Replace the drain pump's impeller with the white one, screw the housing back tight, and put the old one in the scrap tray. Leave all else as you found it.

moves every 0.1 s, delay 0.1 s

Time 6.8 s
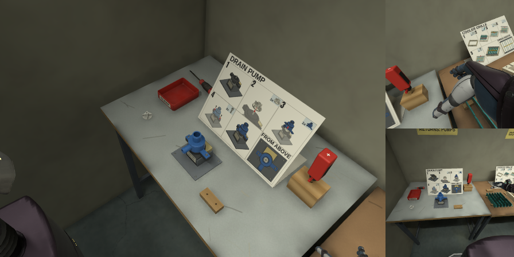C550 R586677301503554584600501496080t513490603i518589604m503590605r489590602l476588586e513657218

B503490514
B507478531
B511466547
B514458558
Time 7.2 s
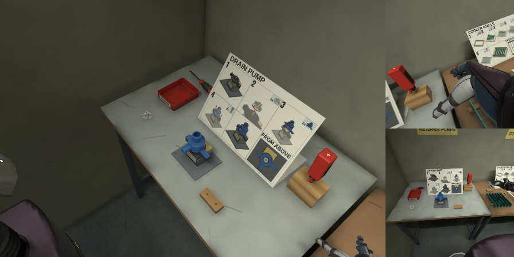C550 R589676308498554584600500502080t513490603i518589604m503590605r489590602l476588586e519657220

B516453565
B517452567
B516454565
B514460558
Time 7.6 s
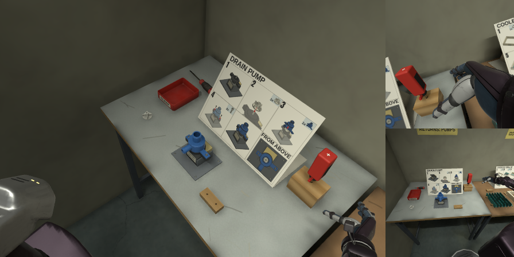C550 R598677330482554582598501522080t513490603i518589604m503590605r489590602l476588586e545657230

B511468545
B508478530
B503491514
hold
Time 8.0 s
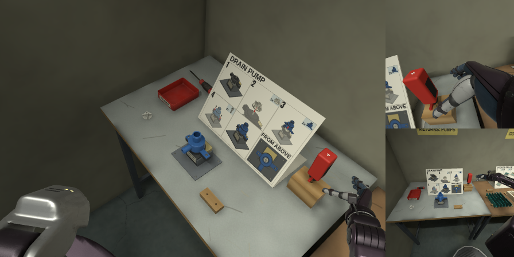C550 R602677346472554579594501533080t513490603i518589604m503590605r489590602l476588586e563657241

hold
R498499499
hold
hold
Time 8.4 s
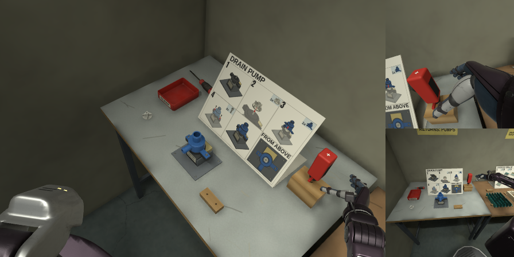C550 R601677346472554579594500533080t513490603i518589604m503590605r489590602l476588586e563657242

hold
hold
R500503502498498499500t500504501i500496501m500495500r500495500l500497502
R502507503497496498500i500495501
